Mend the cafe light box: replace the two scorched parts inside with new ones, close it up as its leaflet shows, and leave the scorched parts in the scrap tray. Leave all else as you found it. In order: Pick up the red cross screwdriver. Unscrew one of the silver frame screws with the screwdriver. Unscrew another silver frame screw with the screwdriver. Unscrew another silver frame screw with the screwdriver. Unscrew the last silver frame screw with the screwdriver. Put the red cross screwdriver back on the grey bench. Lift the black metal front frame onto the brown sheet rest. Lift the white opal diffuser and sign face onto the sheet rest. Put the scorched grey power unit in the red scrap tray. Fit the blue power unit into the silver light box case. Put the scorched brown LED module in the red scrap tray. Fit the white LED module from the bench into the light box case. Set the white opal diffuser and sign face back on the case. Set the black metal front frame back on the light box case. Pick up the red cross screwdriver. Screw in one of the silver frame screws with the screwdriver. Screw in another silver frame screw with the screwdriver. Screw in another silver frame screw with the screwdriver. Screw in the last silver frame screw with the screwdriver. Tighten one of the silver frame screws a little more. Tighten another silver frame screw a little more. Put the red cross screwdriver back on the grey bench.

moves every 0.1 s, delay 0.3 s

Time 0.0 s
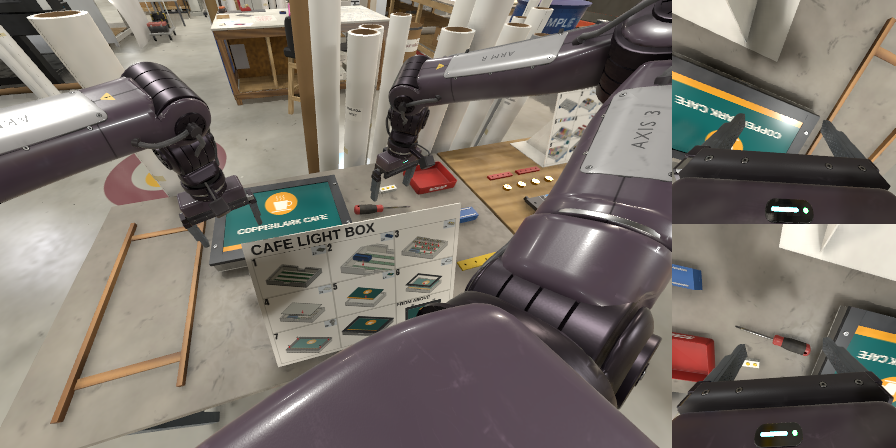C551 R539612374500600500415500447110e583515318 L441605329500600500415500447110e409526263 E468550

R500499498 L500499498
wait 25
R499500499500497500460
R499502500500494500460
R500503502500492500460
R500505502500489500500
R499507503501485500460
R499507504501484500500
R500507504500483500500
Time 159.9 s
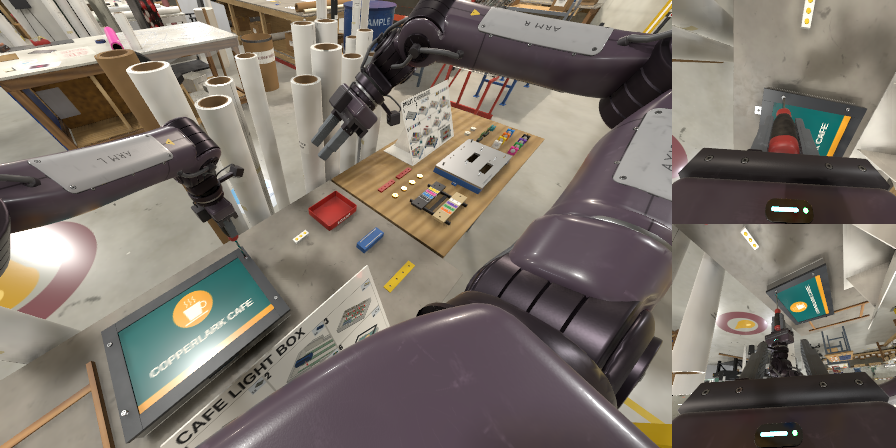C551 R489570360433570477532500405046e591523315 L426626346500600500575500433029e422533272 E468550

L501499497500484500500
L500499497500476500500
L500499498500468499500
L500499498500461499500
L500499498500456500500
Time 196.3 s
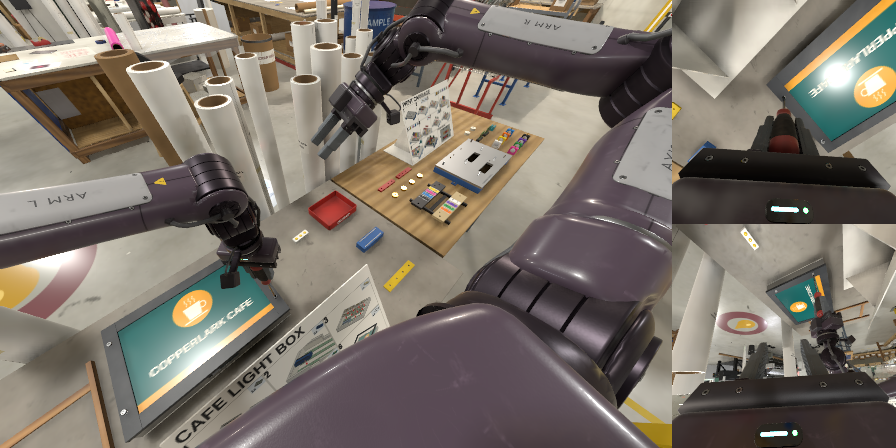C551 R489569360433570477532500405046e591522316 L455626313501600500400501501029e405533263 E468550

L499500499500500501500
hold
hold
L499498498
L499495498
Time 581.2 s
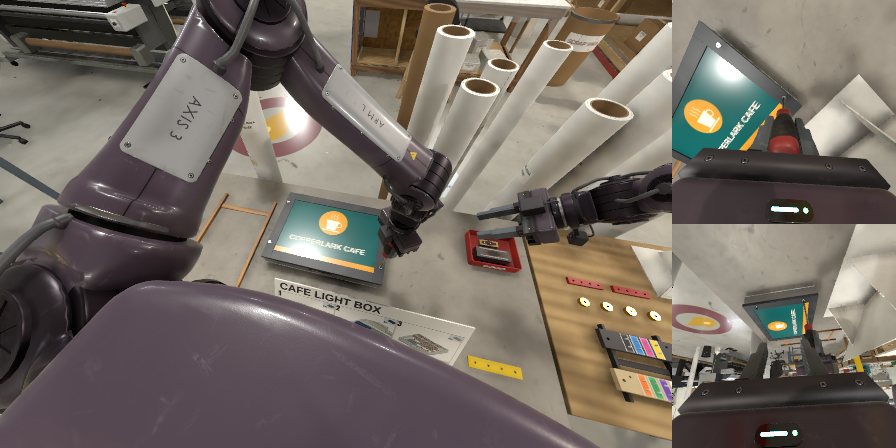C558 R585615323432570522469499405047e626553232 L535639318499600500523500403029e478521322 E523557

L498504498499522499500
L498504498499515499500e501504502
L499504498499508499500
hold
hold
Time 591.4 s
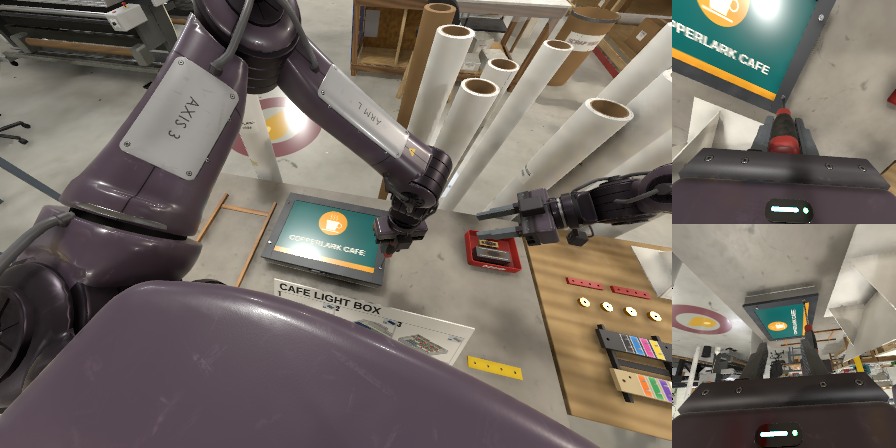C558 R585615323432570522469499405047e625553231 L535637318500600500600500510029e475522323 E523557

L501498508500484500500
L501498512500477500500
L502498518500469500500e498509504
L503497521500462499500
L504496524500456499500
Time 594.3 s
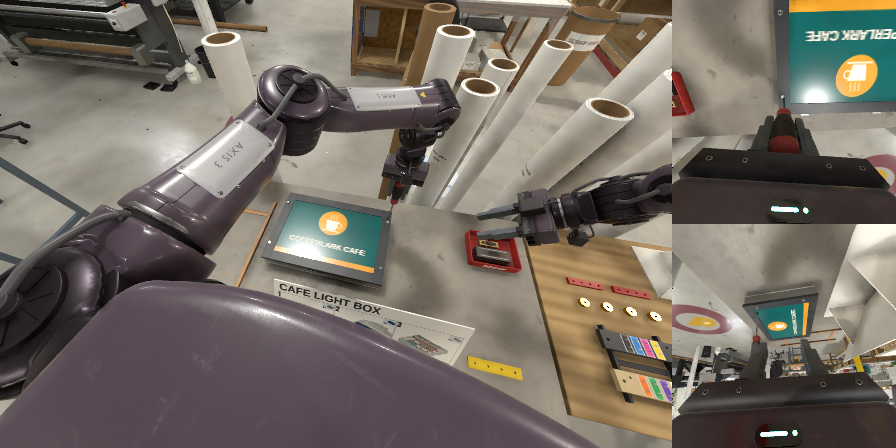C558 R584615322432570522469499405047e625553231 L545635362499600500406499535029e483546325 E523557

hold
L498500499
L499502499
L499504499
L499505499
L498505499
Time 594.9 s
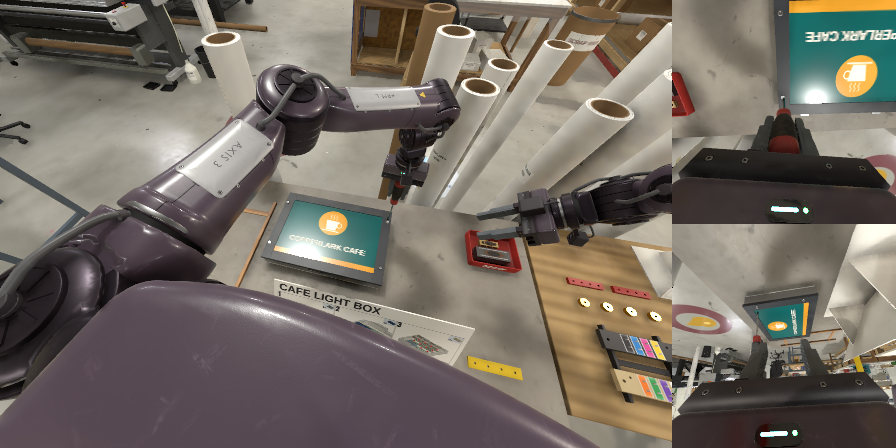C558 R585615322432570522469499405047e626553231 L545635362499600500407499535029e483547325 E523557

L498504499
L498503498
L498503498
L497503498500504500500e505500497
Re499500505 L497503498500509500500
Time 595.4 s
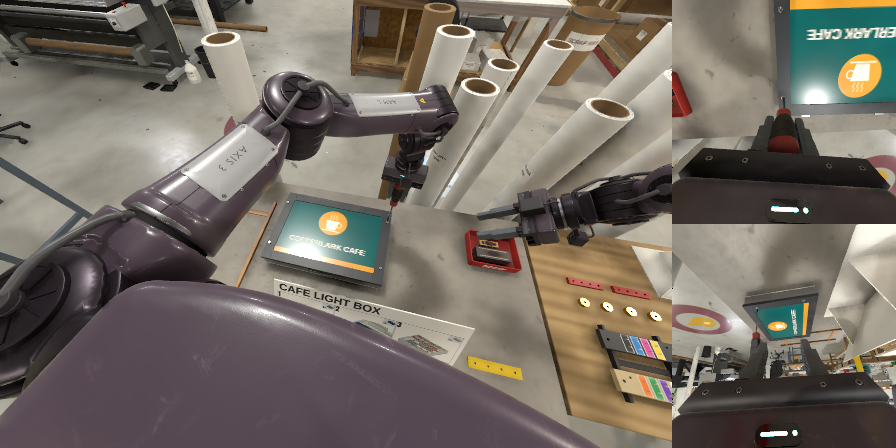C558 R584615322432570522469499405047e625553231 L546638362499600500407499536029e484548325 E523557

L498503498500517500500
L498503499500524500500
L498503499500532500500
L498503499500539500500
L498503499500545500500
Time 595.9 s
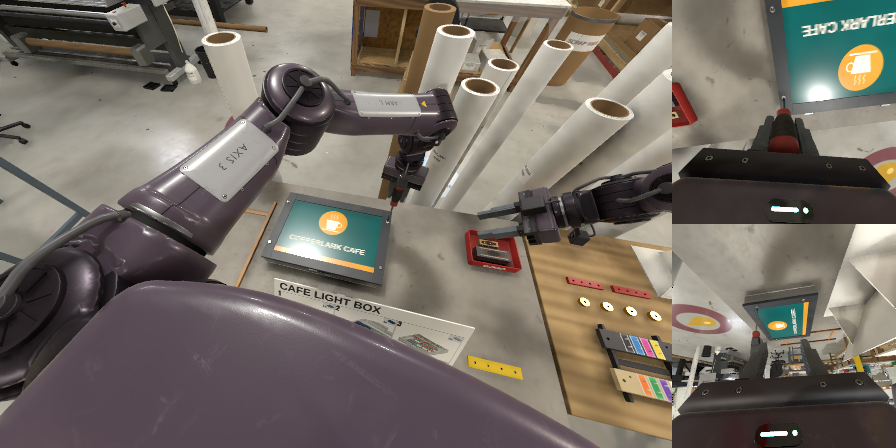C558 R585615323432570522469499405047e626553232 L546638362500600501415500552029e485545325 E523557

L498503499500550500500
L498503499500552500500e505500497
L498503498501552500500e505504498
Re499499504 L498503498501552500500e504505498
L498503499500552500500e504505498
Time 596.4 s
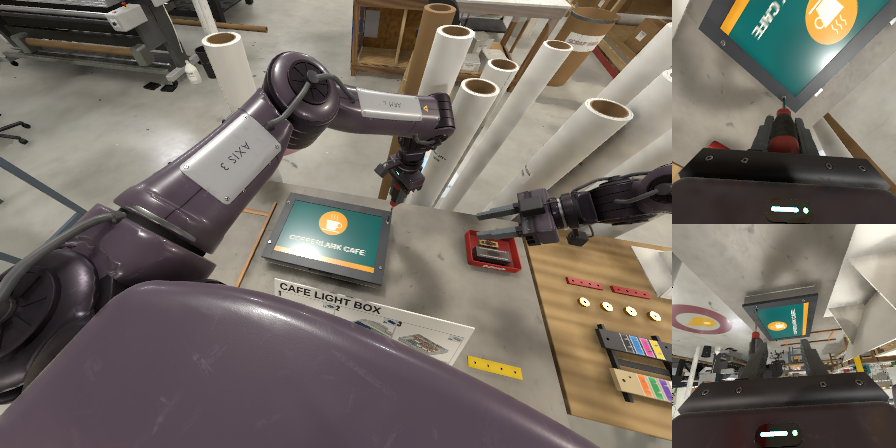C558 R585615323432570522469499405047e626553232 L546638363500600500489500599029e486541324 E523557

L499503499500552500500e504506498
L499503499500552500500
L499502498500552499500e504502498
L499502498501552499500e502505500
L499502498500552499500e502505500
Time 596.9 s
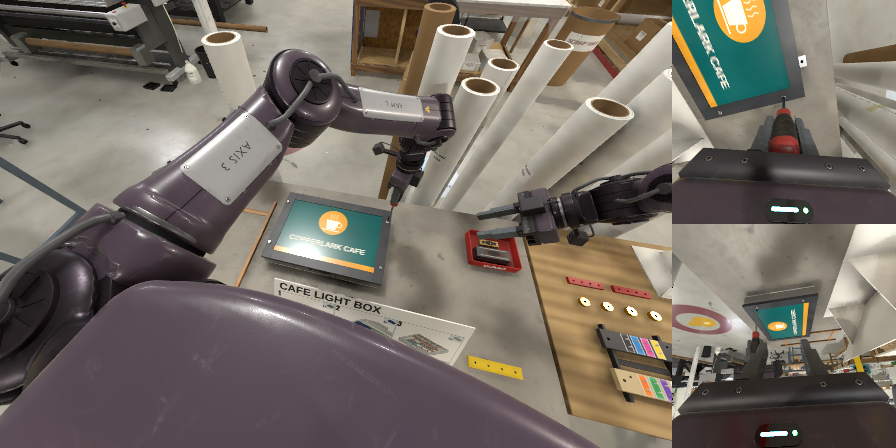C558 R585615323432570522469499405047e626553231 L546638362500600499577501564029e487541323 E523557

L498502498500552499500e501504499
L498502498500552499500e501504500
Re499500504 L498502498500552499500e502503499
L498502499500552499500e502504499
Re499503504 L499502498500552499500e502505499
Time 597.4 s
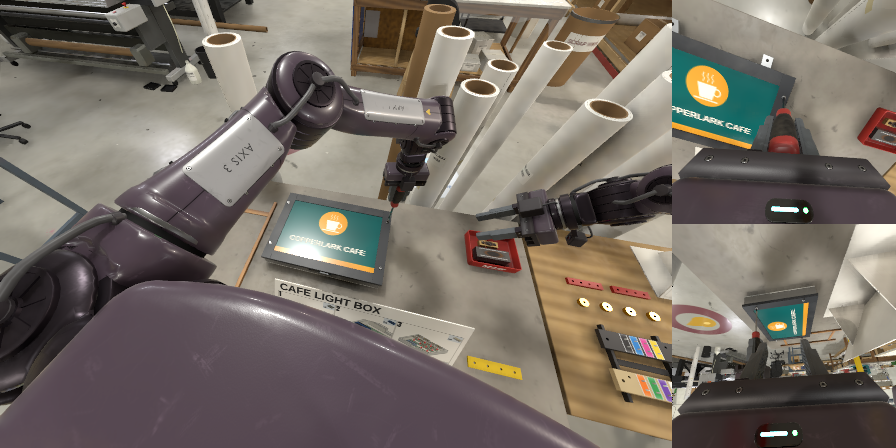C558 R585616323432570522469499405047e626552232 L546638362499600500598501481029e486542323 E523557

L498502499499551499500e502504499
L498502498500551499500e501505499
L498502498500548499500
L498502498499542499500e502503498
Re499502504 L498502498499535500500
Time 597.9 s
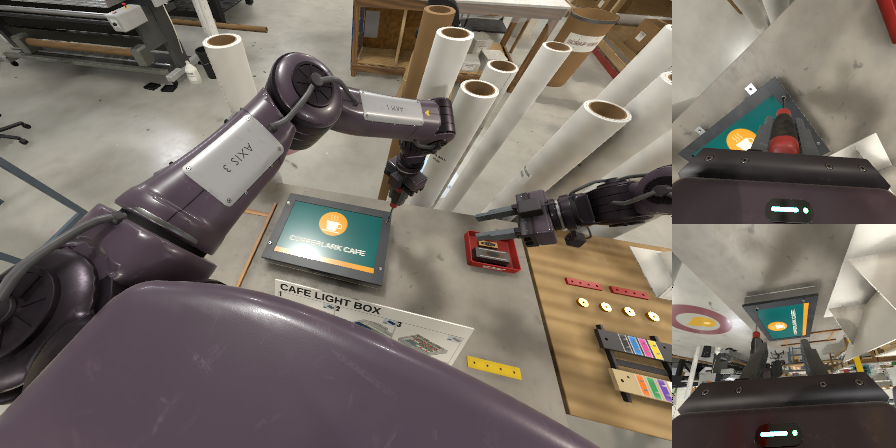C558 R585616323432570522469499405047e626554232 L546639362499600500539500408029e486542324 E523557

L498502498500528500500e502506499
Re499497504 L498502498500520499500
L498502498499512499500
L498502498499506499500
hold
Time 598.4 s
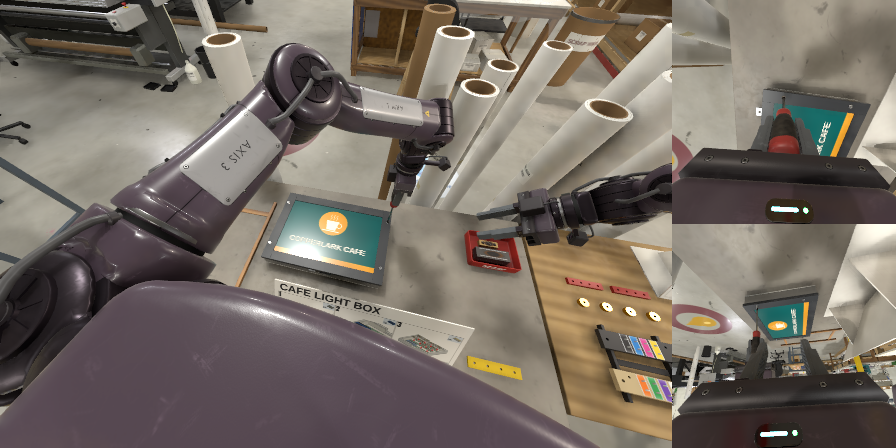C558 R585615322432570522469499405047e626553232 L546638362499600501470501405029e485540324 E523557

L499502498
hold
hold
L498500498
L498497498
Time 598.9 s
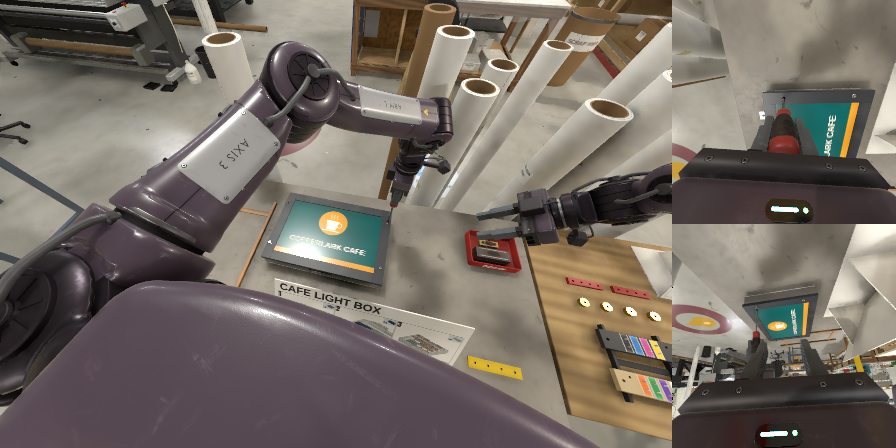C558 R585615323432570522469499405047e626553231 L546639362500600501465500406029e486540323 E523557

L498495498
L498493498
L498494498500496500500
L497497498500490500500
L497499498500483500500
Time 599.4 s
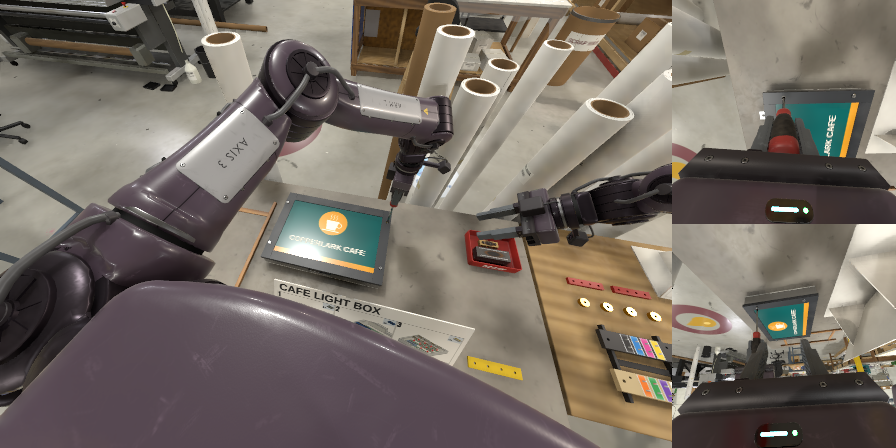C558 R584615322432570522469499405047e625553231 L546638361500600500465500406029e484539323 E523557

L498499499500476500500
L498499500500468500500
L498499500500461500500
L498499499500455500500
L498499499500451500500
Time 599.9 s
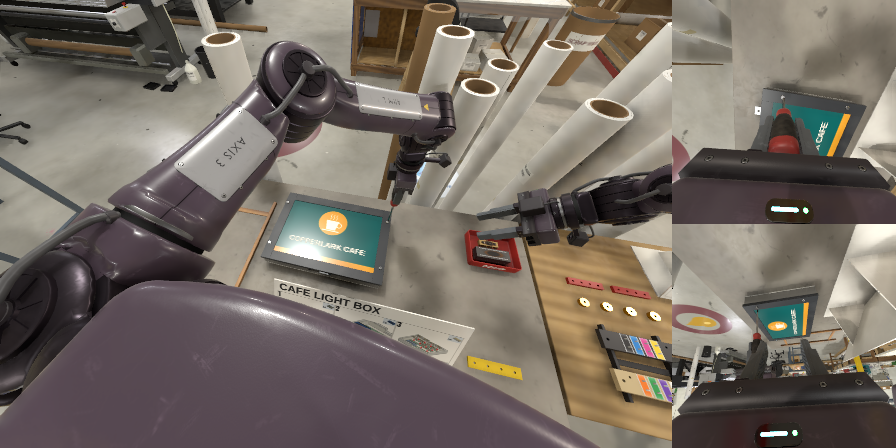C558 R584615322432570522469499405047e625553231 L546637361500600500495500400029e484541324 E523557

L498499498500449500500
L498499498501449500500e505507498
L498499499501449500500e506503497
L498499499500449500500e506501497
L498500498500449500500
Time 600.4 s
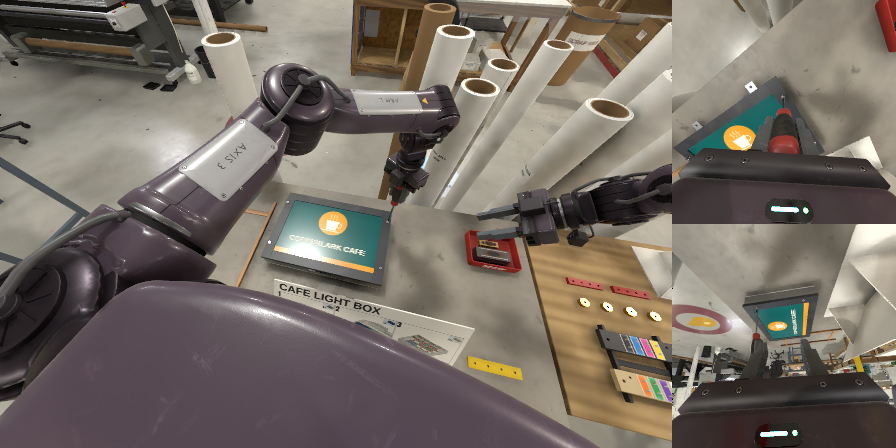C558 R584616322432570522469499405047e625553231 L546637362500600500581500442029e484547325 E523557

L498498499500449500500e506504497
L497498499500448500500e506500497
L497499498500449500500e506501497
L497499499500449500500e505502497
Re499496506 L497499499500448499500e505502498
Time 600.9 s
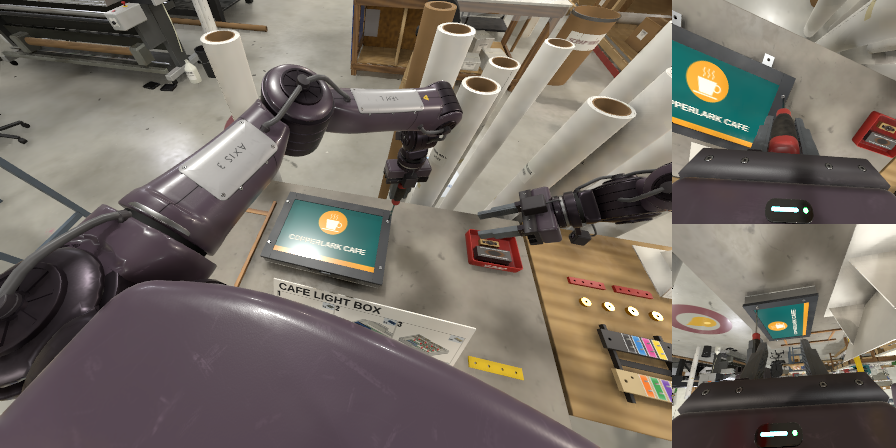C558 R585614322432570522469499405047e625553231 L546636362500600500597500526029e484546324 E523557

L497499498500448500500e505503498
L497499499500449500500e506501497
L497501498500449500500
L497498499500448500500e504503498
Re499498506 L496499499500448500500e505500498
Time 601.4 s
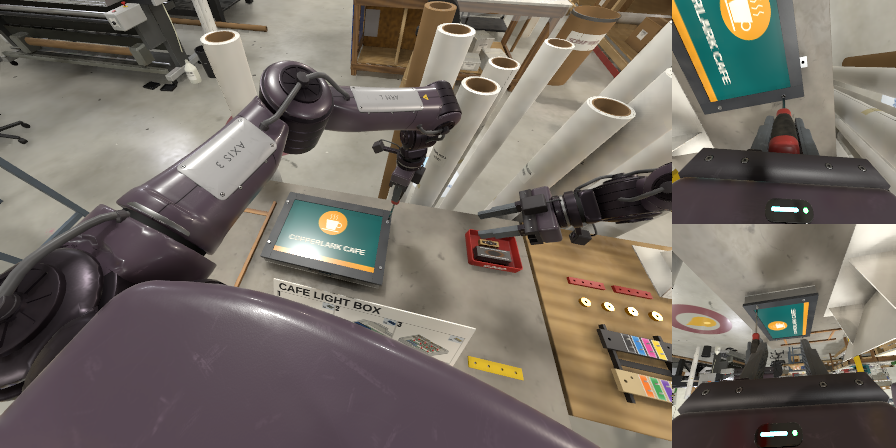C558 R585614322432571522469499405047e626552231 L546635362500600500532500595029e484545324 E523557

L498498499501450500500e505501498
Re499498506 L497499498500453500500e505502498
L497500497500458500500e504503498
Re499497506 L497498499500465499500
L497500498500472500500
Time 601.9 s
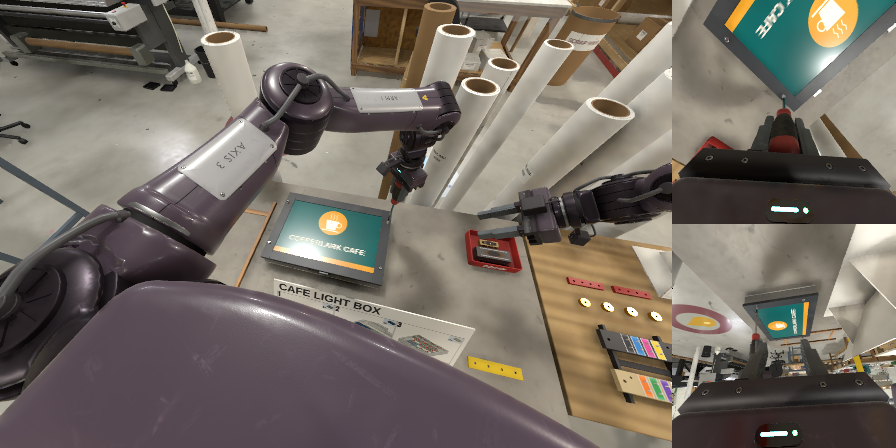C558 R584615322432570521469499405047e626552231 L546636362499600500434499575029e484545325 E523557

L498498499500480500500
L497501497500488500500
L497499498500494500500
hold
hold
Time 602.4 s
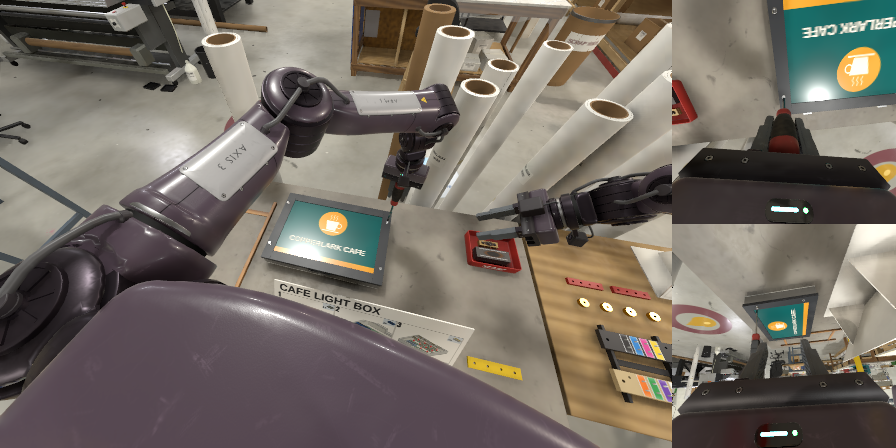C558 R584616322432570522469499405047e626553231 L546637362500600500408499538029e483547325 E523557

L498499498
L499500499
L498502499
L498503499
L497503499
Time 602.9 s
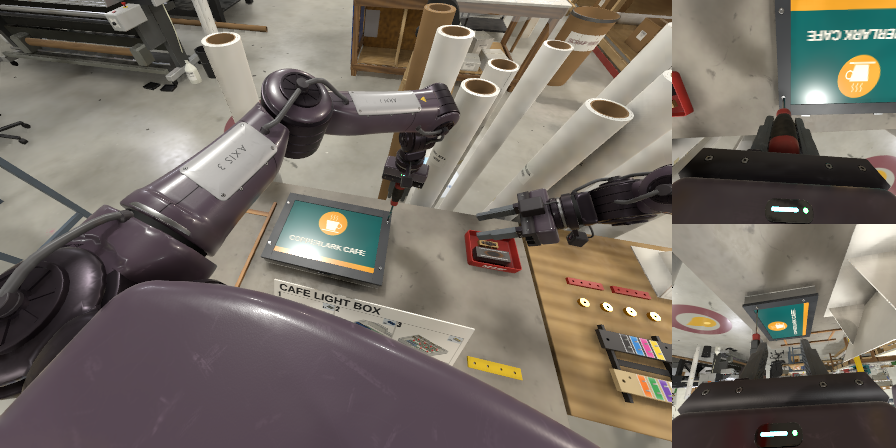C558 R584616322432570522469499405047e626553231 L546637362499600500406499535029e484548325 E523557

L497503499
L497502499
L498501498
L498502498501504499500
L498502499500510499500
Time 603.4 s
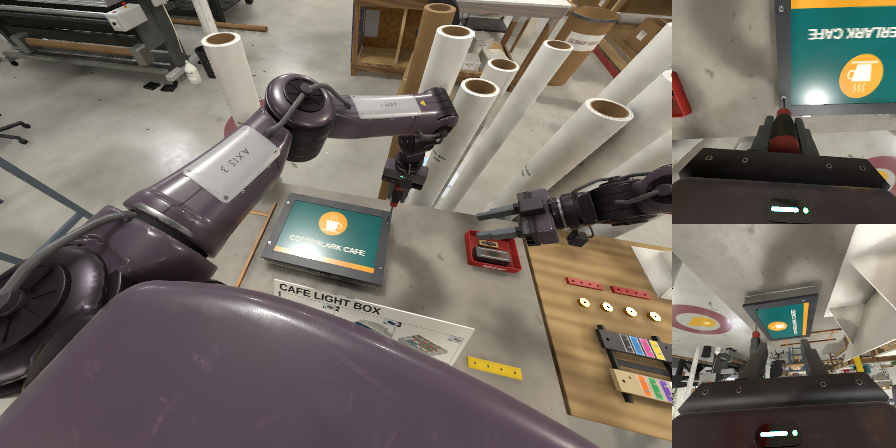C558 R585616322432570522469499405047e626553231 L546639362499600500406499535029e485549324 E523557

L498501499500517500500
L499501499500524500500
L499501499500532500500
L499502499500539499500
L499502499501546499500e505491497
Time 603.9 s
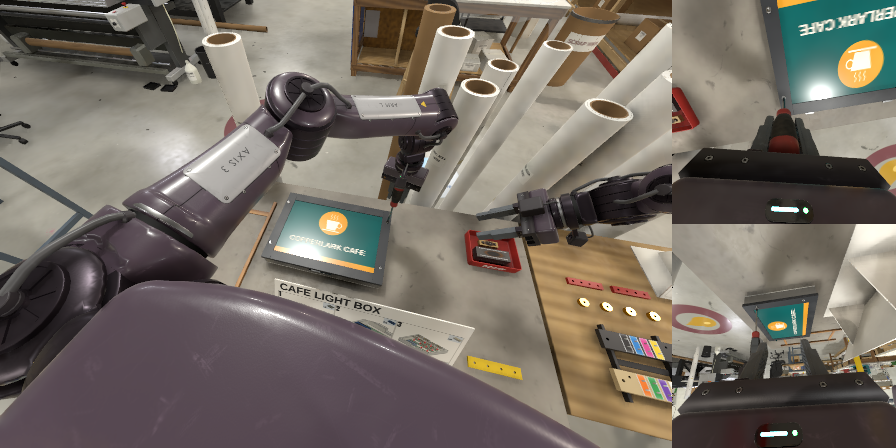C558 R585616323432570522469499405047e626553231 L546639362499600500421500562029e485548324 E523557

Re499501504 L499502499501550499500
L499502499500552500500
L499502499500552500500e505500497
L499502499501552500500e504503498
L499502499501552499500
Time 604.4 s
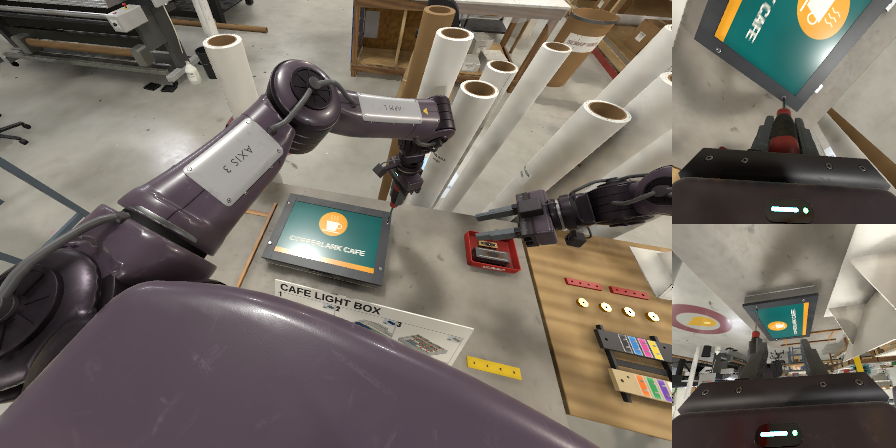C558 R585615323432570522469499405047e626553232 L546638363500600500499500600029e486543324 E523557

L499502499500551499500e503504499
L499502499501552499500
L499502499501552499500e503505499
Re499500504 L499502499500552499500e503508499
L499502499500551499500
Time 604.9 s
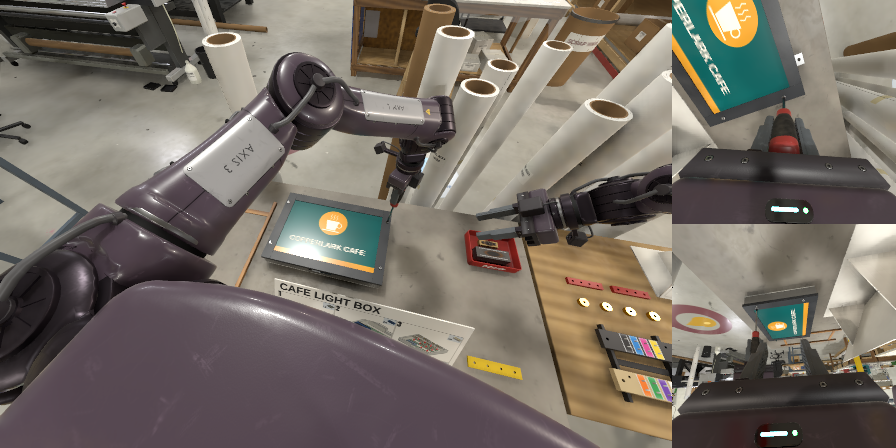C558 R585615323432571522469499405047e626553232 L546639362500600500577501564029e487542323 E523557

L499502499501552499500e501504499
L500502499501552499500
L499503499500551499500e501505500
L499503499500552499500e499505501
Re499499504 L499503499500552498500e499505501
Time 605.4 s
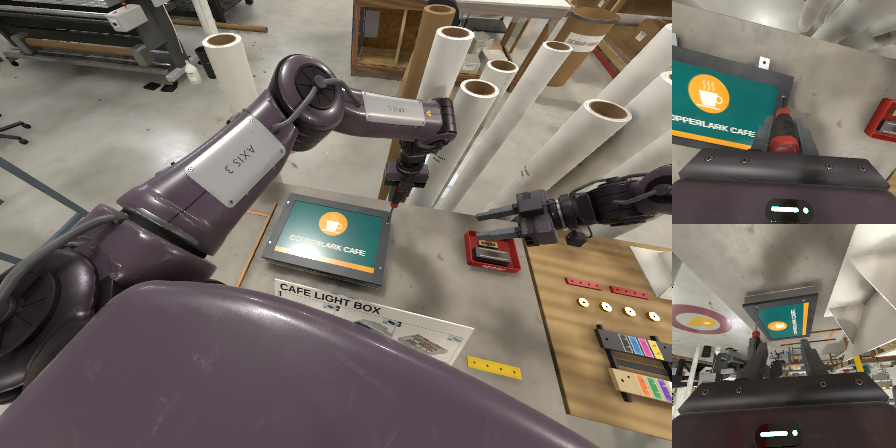C558 R585616323432570522469499405047e626554232 L546639362499600500593501462029e487542323 E523557

L499503499500552499500e500504501
L498502499500551499500e501503500
L498502499500547499500
L498503499500542499500e501503499
Re499501504 L498503498500535499500
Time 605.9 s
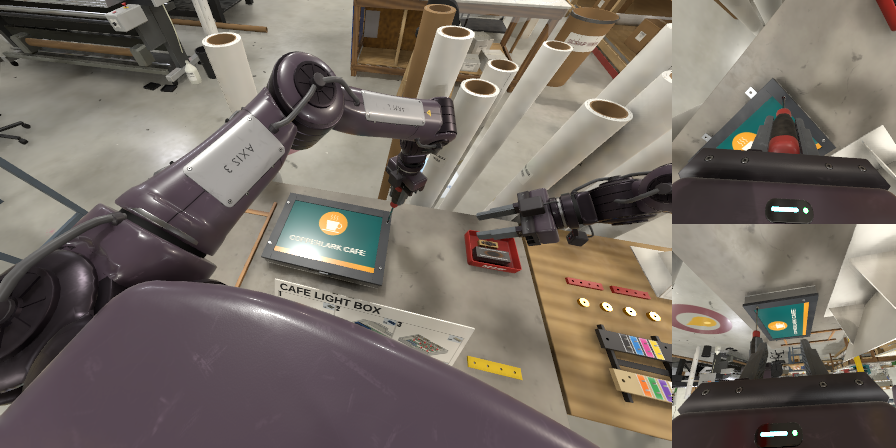C558 R585616323432570522469499405047e626554232 L546640362499600500521500402029e487543323 E523557

L498503498500528499500e502507500
Re499498504 L498502499500520500500
L498502499499512499500
L498502499500506499500
hold
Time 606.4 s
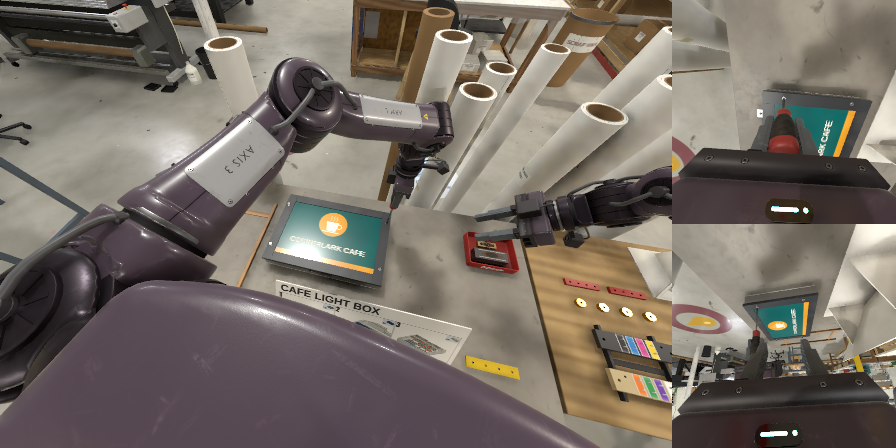C558 R585617323433571522469499405047e626553232 L546640362499600500468500405029e486543324 E523557

hold
L498500499
L498497499
L497493499
L497491499500499500500
L497493498500495500500
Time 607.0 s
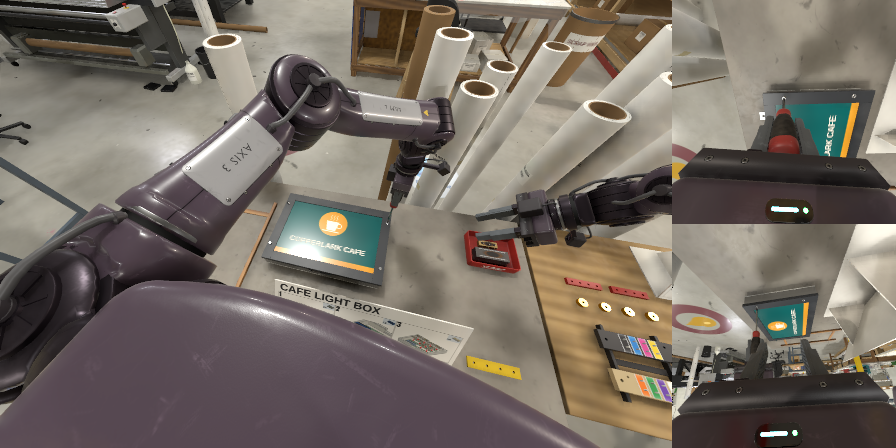C558 R585617323432570522469499405047e625554232 L546640362500600500464500407029e485543324 E523557

L498497497500490500500
L498499498500483500500
L498499499500477500500
L498499499500468500500
L498500499500461500500
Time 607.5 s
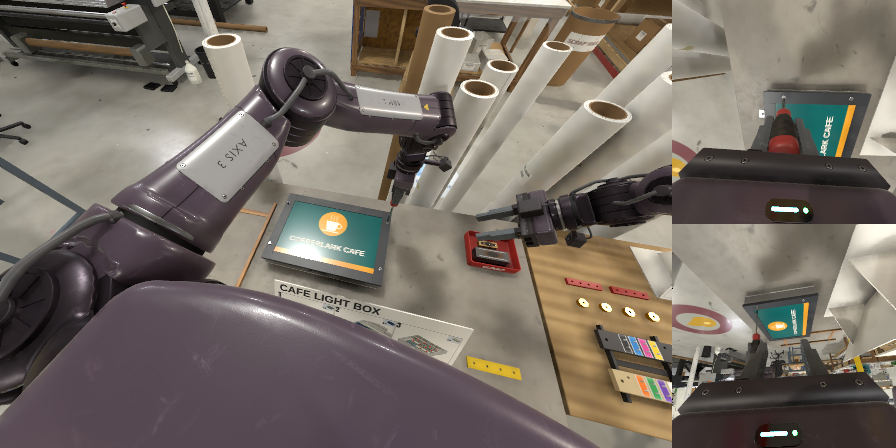C558 R585616322432570522469499405047e625554231 L546638361499600500475500403029e485542324 E523557

L499500499500455499500
L499499498500451499500
L498499498500450500500e506507497
L497500498500449500500e507502496
L498499499500449500500e506501497
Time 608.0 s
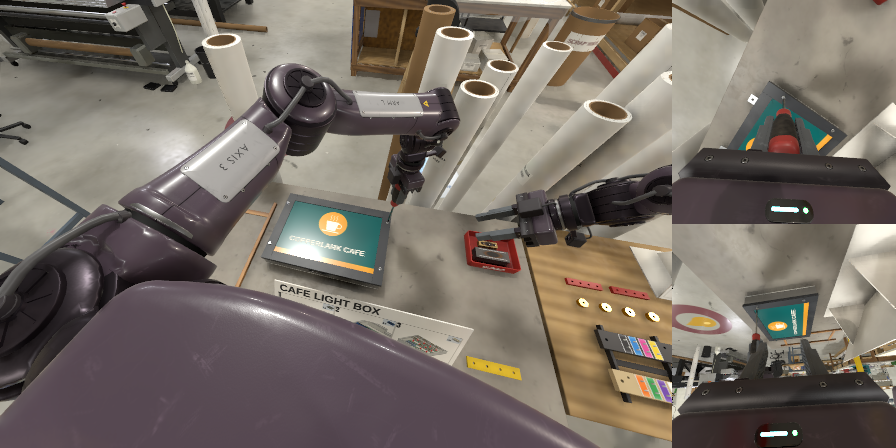C558 R584617322432570522469499405047e625554231 L547637362500600500553500415029e484547324 E523557

L497499499500449500500
L498500499500449500500e506505497
Re499496506 L498498500500448500500e507499496
L497499498500448500500e507501496
Re499498505 L497499498500448500500
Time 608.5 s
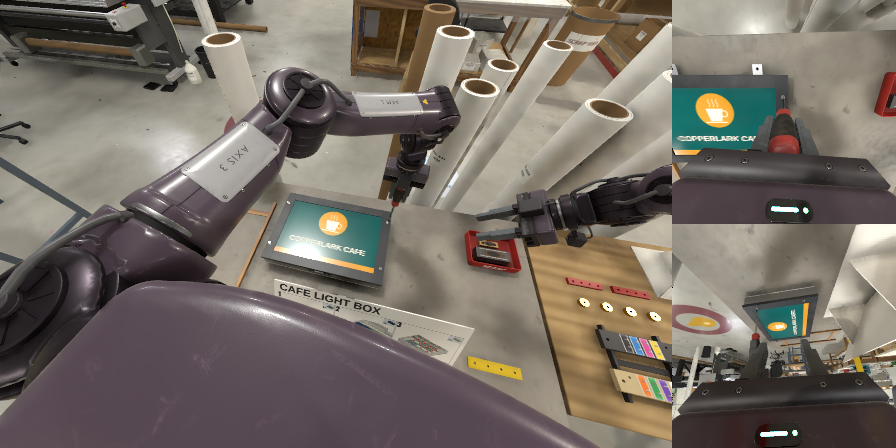C558 R584615322432570522469499405047e625554231 L547636362500600500599500486029e484547324 E523557

L497500498500449500500e505504497
L497500499500449500500e506499497
L497496500500448500500e506499497
L497499498500448500500e506503497
L497501497500449500500e505503497
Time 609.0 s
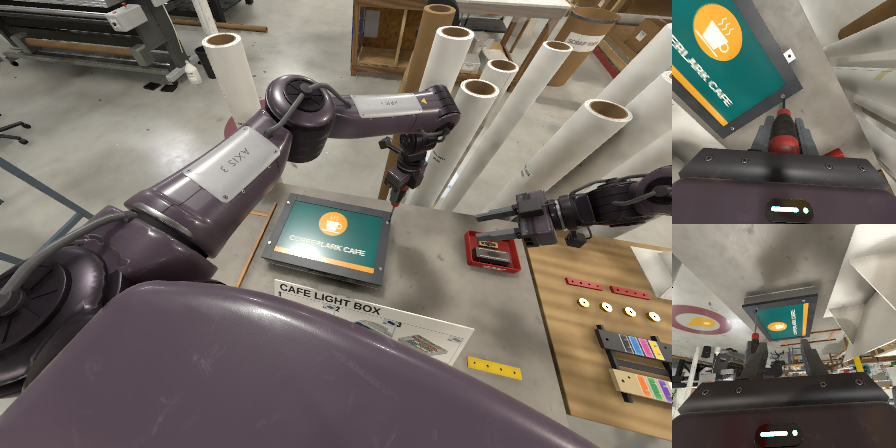C558 R584615322432570522469499405047e625553231 L546636362500600500559500581029e485546324 E523557

L497499498500449500500e505501497
Re499498506 L496498499500448500500e504502498
L497498498500449499500e504503498
Re498498506 L496500498500453500500e504501498
L496501498500458500500
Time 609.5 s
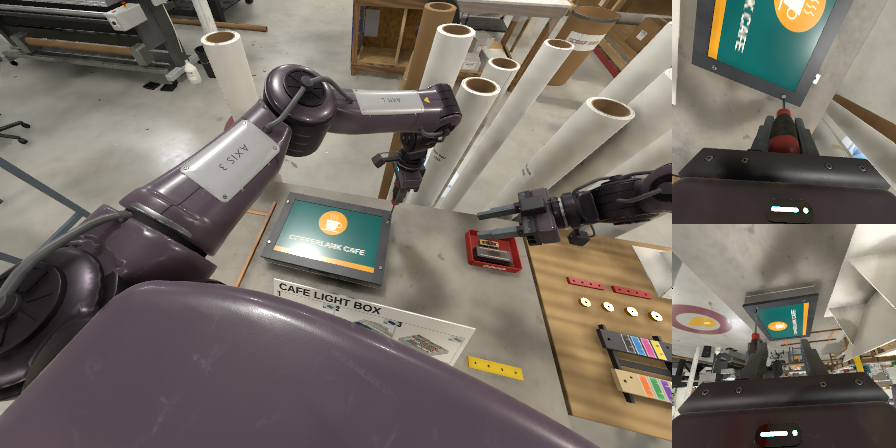C558 R584614322432570522469499405047e625552231 L546636362500600500475499597029e484545324 E523557

L498499498500465500500e504505498
Re499499505 L498497498500472500500
L497499497500481500500
L497498499500488499500
L496501498500494500500
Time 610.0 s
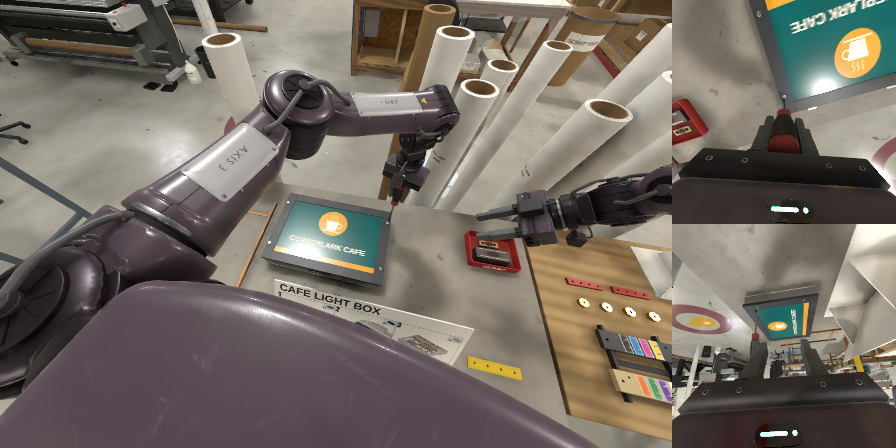C558 R584615322432570521469499405047e625554231 L546636362499600500411499546029e484546324 E523557

hold
L498499498
hold
hold
L497500498
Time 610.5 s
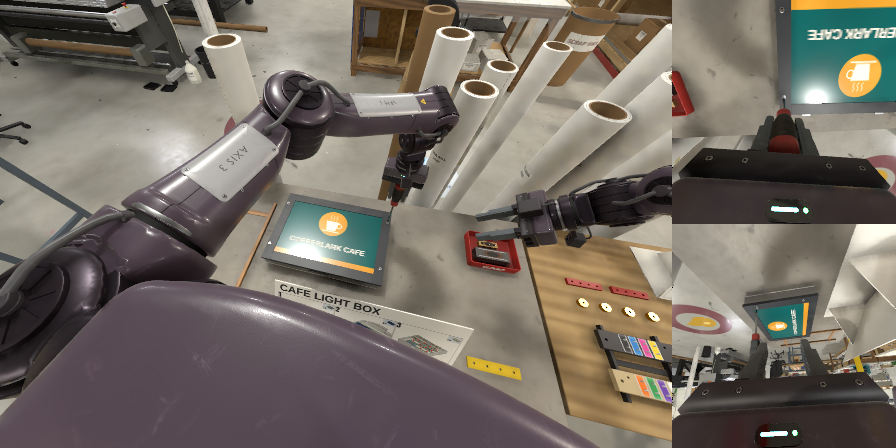C558 R584617322432570522469499405047e625554231 L546638362500600500406499535029e484548324 E523557

L497501498
L497502499
L498503499
L498503498
L498503498
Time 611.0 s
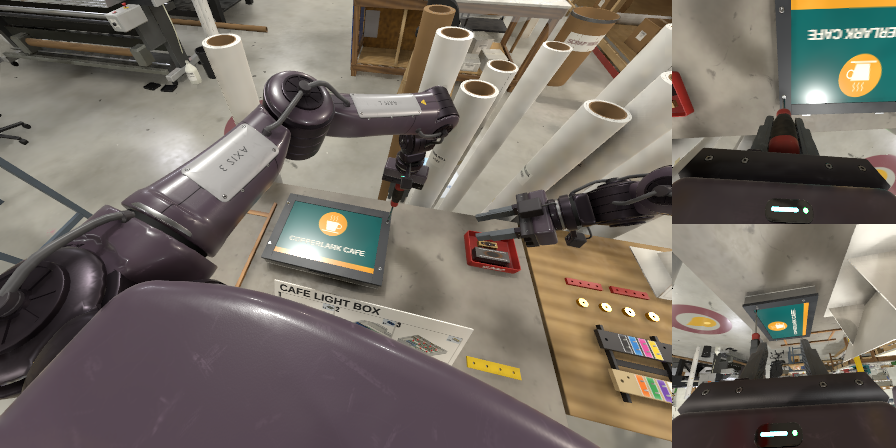C558 R584617322432570522469499405047e625554231 L546638362499600500407499535029e484548325 E523557

L497504498
L497505499
L497505499500504500500
L498505499500509500500
L498505499500517500500
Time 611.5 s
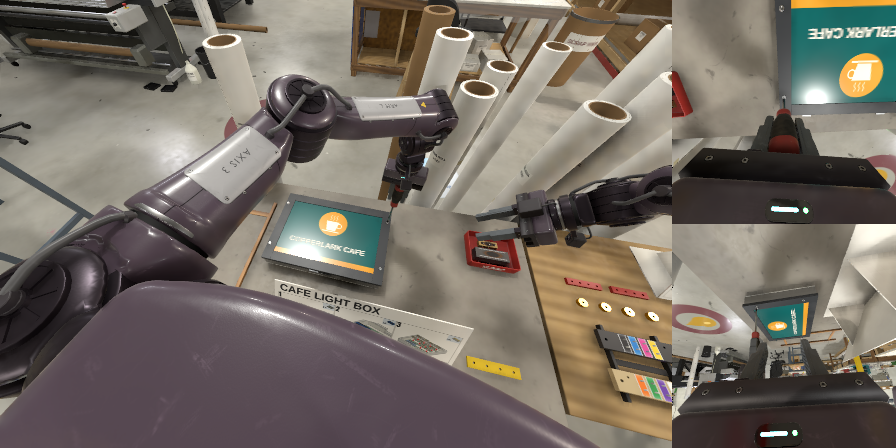C558 R585616323432570522469499405047e626554232 L546639363500600501407499536029e485549325 E523557

L498505499500524500500
L498505499500532500500
L498505499500539500500
L498505499501546500500e505493496
L498506499501550500500
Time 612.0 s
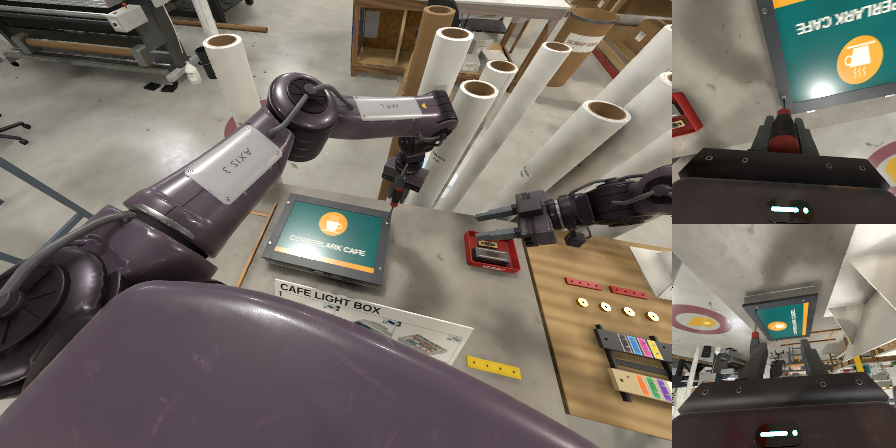C558 R585617323432570522469499405047e626554232 L546639363500600500421500561029e486547324 E523557

L498506499501552500500
L499506499501552500500e505503497
L499506500501552500500e504508498
L499506500501552500500e503507499
L499506499501553499500e502506499
